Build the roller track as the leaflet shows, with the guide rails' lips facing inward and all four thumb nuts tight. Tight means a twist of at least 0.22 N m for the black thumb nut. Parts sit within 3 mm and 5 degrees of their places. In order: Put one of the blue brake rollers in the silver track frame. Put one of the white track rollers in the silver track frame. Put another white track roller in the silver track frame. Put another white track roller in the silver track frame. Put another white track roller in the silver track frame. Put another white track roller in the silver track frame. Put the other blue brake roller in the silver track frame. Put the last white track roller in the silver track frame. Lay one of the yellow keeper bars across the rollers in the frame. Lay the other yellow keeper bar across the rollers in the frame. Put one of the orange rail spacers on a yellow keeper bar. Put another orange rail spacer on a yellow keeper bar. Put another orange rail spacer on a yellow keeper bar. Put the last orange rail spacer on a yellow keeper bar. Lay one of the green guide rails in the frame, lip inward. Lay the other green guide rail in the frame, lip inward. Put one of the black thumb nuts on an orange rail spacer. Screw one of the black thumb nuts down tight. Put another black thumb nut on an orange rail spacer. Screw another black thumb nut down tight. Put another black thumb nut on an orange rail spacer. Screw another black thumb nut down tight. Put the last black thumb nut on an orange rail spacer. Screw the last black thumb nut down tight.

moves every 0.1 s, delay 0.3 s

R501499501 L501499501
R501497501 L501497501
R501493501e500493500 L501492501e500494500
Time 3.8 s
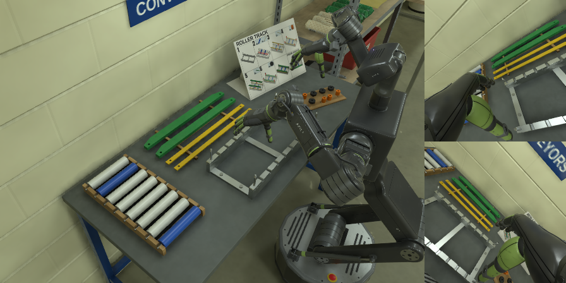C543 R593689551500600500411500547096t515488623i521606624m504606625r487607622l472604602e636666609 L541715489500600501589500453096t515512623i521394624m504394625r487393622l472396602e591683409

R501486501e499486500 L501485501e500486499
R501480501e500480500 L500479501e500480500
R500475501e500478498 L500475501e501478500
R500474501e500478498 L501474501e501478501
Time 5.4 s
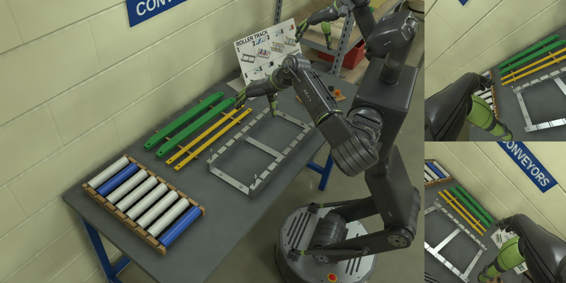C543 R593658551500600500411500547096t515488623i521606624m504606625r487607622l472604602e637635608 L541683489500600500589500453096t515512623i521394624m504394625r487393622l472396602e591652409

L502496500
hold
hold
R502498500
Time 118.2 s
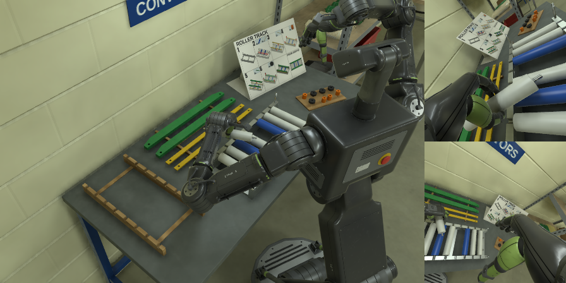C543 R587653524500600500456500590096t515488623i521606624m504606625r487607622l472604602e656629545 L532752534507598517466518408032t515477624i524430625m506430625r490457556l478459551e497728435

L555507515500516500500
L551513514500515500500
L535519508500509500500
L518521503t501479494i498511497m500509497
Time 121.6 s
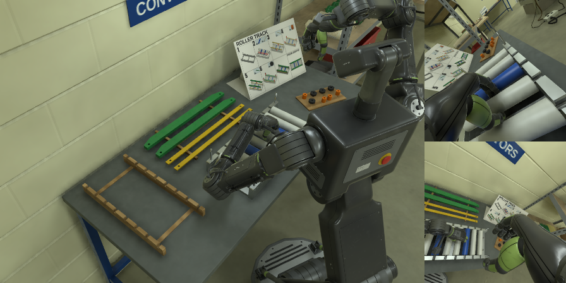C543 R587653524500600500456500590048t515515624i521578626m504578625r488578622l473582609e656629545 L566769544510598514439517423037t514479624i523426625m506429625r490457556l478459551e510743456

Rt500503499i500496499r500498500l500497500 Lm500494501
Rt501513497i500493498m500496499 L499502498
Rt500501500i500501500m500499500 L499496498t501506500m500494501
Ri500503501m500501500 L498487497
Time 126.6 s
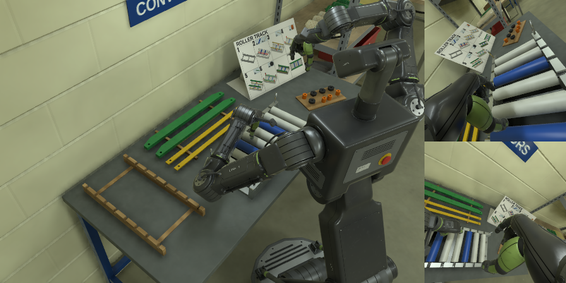C543 R576677537500600500448501586036t515512625i515583626m506543575r490540566l479539560e656638552 L538755536502599512482512402033t515485624i515417625m506456574r490460566l479461560e501735443

R477551530501495501500t501512497i501486497m500501498r500501498l500500499 L442503485496468500500t500498500i500504500
R477551529500495500500t500503500i500496500m500501500r500501500l501500500 L441504486496469500500t500501500i500501500
R477552529500494500500t500503501 L441505486497468499500t500494499i500507499m500500499l500499499
R477552529501494501500t501509499i501491499m500500499r500500499l500500499 L444508486497468498500t500497500i500503500m500501500l500499500
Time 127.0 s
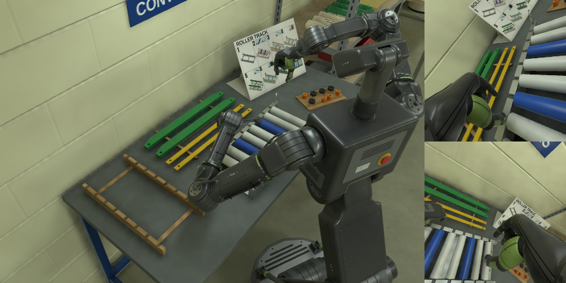C543 R567697548500600500442501581026t515518624i515575625m506543575r490540566l479539560e651653561 L516756530499600507523507403024t515481625i515427625m506456574r490460566l479461560e499731433

R478551529501495501500t500499500i500501500m500499500r500499500l500499500 L448515487497470498500t501490498i501509498m500500498r500500498l500500499
R478550529501495501500m500500501l500500501 L459521490497476499500t500501500i499498500m500500501r500500501l500500501
R477551530500494501500t499495501m500500501r500500501l500500501 L476525493498487500500r500500501
R478551529500494501500 L490523497i499495501
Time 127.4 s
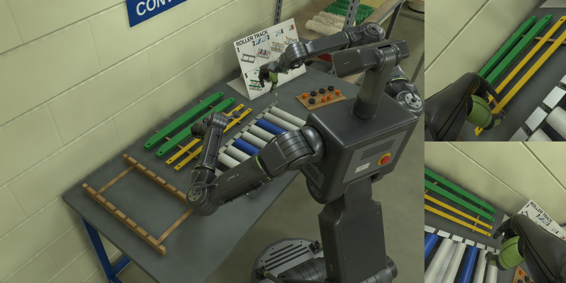C543 R555722563501600500434501575011t516528624i516565625m506543573r490540565l479539559e645667565 L488761523500600502569501427015t515475624i516432625m506457573r490460565l478461559e499731430

R478551529501495501500 L498513499
R477551529501495501500
R478552528501495501500
R482550524501495501500
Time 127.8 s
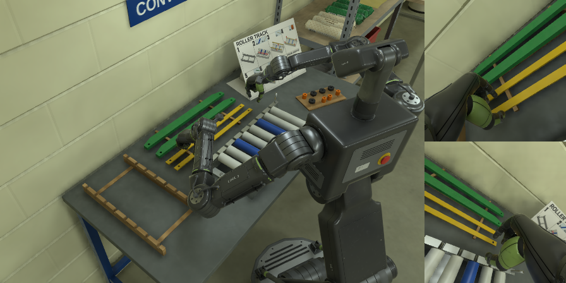C543 R546742573501600499429501570020t515522625i516571625m506543574r490540566l478539560e638682565 L480770521501600500577499436019t515477624i515429625m506457575r490460566l478461560e501733429

R488544517
R494531510
R499515504
R501503501500500501500
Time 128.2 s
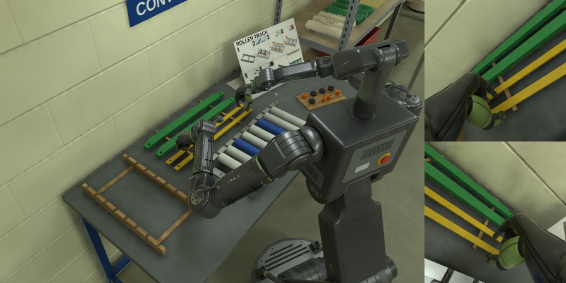C543 R536764584501600500424501565020t515523625i516571625m506543574r490540566l478539560e628696561 L480770521500600500576500435020t515477624i515429625m506457575r490460566l478461560e501733429

R501499500500500501500
hold
R501502500 L501502500
R501510500500500501500 L502510500
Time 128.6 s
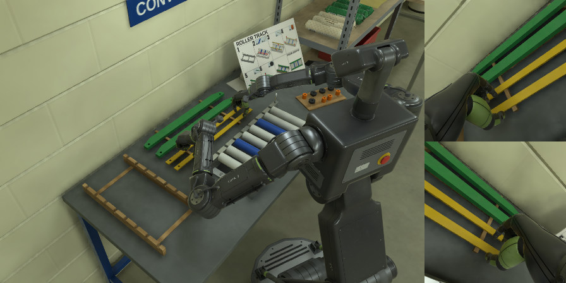C543 R535770586501600500423501564020t515523625i516571625m506543574r490540566l478539560e627699560 L481770521500600500576500435020t515477624i515429625m506457575r490460566l478461560e501733429

R501516499 L502516500501499500500
R502517499 L502516500
R502512500 L501513500
R502506499
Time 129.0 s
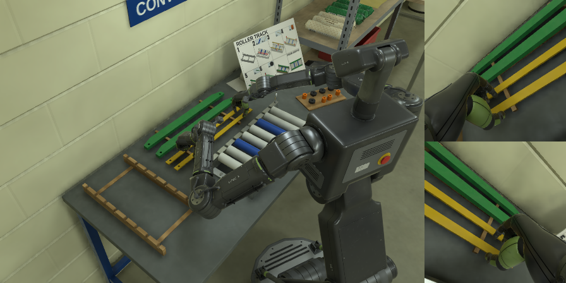C543 R535773587500600500423500564020t515523625i516571625m506543574r490540566l478539560e626701559 L481773521500600500576500435020t515478624i515429625m506457575r490460566l478461560e502735429

hold
hold
hold
hold
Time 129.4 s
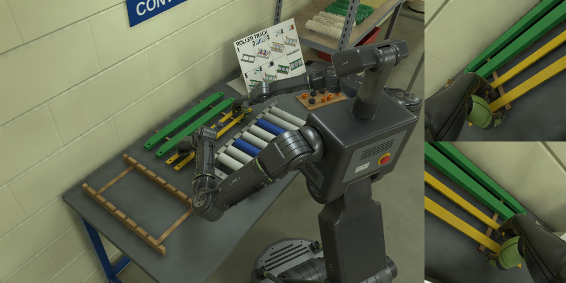C543 R535778586499600500423500564020t515523625i516571625m506543574r490540566l478539560e626704558 L481778522501600501577500436020t515478624i515429625m506457575r490460566l478461560e503736429

hold
R501498500
hold
R501498500
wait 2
Rt500505500i499497500 Lt500497500i500503500
Rt500507500i499496500 Lt500495500i500504500
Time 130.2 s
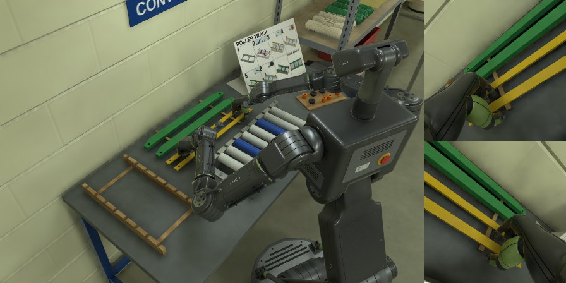C543 R535778587500600500423500564020t515523625i516571625m506543574r490540566l478539560e626703558 L481778522500600501577500436020t515478624i515429625m506457575r490460566l478461560e503736429

Ri500496500 Li500504500
Rt500506500i500495500 Lt500496500i500504500
Rt500505500i500495500 Lt500497500i500504500
Rt500506500i500495500 Lt500497500i500505500
Rt500501500i501495500 Lt500497500i500505500
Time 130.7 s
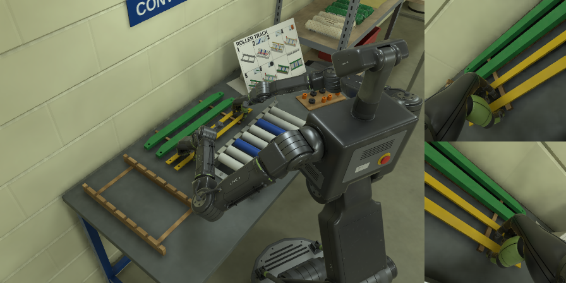C543 R535778587499600500423500564012t515529625i515567625m506543574r490540566l478539560e626703558 L481778522500600501577500436013t515473624i515433625m506457575r490460566l478461560e503736429

Rt501511496i502490497m500500499r500500499l501500499 Lt500496500i500505500
Rt503524490i504478491m500500497r500500497l501500497 Lt500498499i500503499
Rt504535483i506468484 Lt501485495i502516494m500500498r500500498l501500498
Rm500500497r500500497l501500497 L502499499t503472489i505527488m500500497r500500497
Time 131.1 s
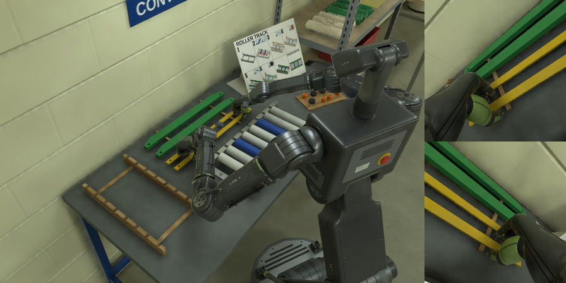C543 R535778587499600500423500564006t515532625i516563626m506543574r490540566l479539560e626703558 L481778522500600501577500436008t515470624i515438626m506457575r490460566l478461560e503736429

Ri506468484m500500497r500500497l501500497 Lt504467485i506531484m500500497r500500497l501500497
Rm500500497r500500497 Lt504468486m500500497r500500497
Rm500500497r500500497l500500498 Lt504468486i506532484m500500497r500500497l501500497
Rm500500497r500500497l500500498 Lm500500497r500500497
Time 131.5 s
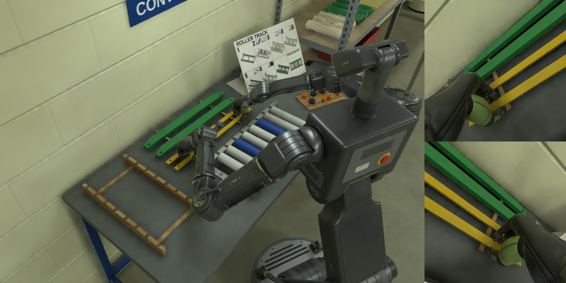C543 R535778587500600500423500564004t515534624i515562625m506544571r490540563l479539556e626704558 L481778522500600501577500436005t515468624i516440625m506456572r490460564l479461558e503736428

Lm500500497r500500497l500500498
R502497499m500500497r500501498l500501498 L501498500m500500497r500500497l500500498
R502487499 L501488500
R501473500 L501473500m500500497r500499498l500499498
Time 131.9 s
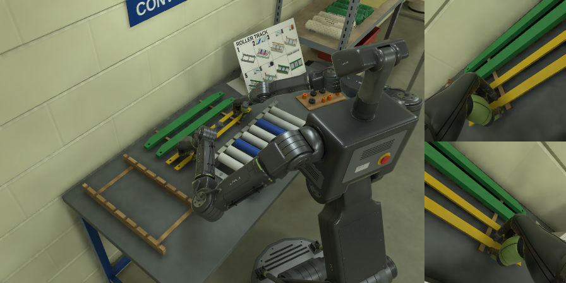C543 R535778587500600500423500564004t515534624i515562625m507544567r490540559l479539553e626703558 L481778522500600501577500436005t515468624i516440625m506456569r490460561l479461555e503736429

R501457500m500501498r499501499l500501499 L501457499
R502446500 L502446499
R512445502 L511444503500501500500m500499498r499499499l500499499
R525449505500502500500r500502499l500501499 L522449510500502500500
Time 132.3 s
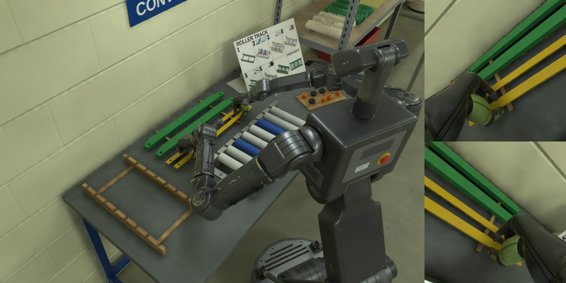C543 R535768587499600500423499564004t515534624i515563625m507544564r490541557l479540552e628697560 L481768522500600501577500436005t515468624i516440625m506456565r491459558l479460552e501733429

R544461507500505500500 L532461519499506500500
R559474507500509500500 L539473527499509500500r500498499l500499499
R566487507499511500500 L544485531500510500500
R566494508499510500500 L546492531500510500500
